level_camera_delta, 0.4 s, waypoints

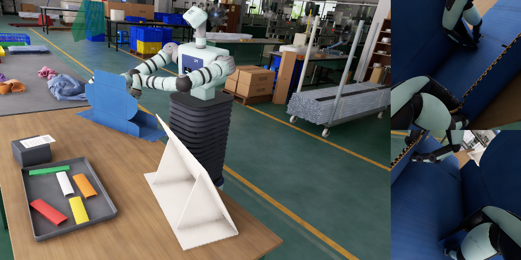R -455 641 1512, -1 100 -2, 53 -1 -85, 0, tips 13 33 103, 18 42 104, 4 42 104. L -309 620 1546, 13 97 22, 48 -26 84, 0, tips 13 -30 104, 17 -40 103, 4 -40 104. Base. Camera 1462, 4 40 91, 100 -10 0

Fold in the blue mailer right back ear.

R499510499500500500500t504534479i498477486m500488494 L500500500501500500500t505465479i498520487m501510494 B500500500
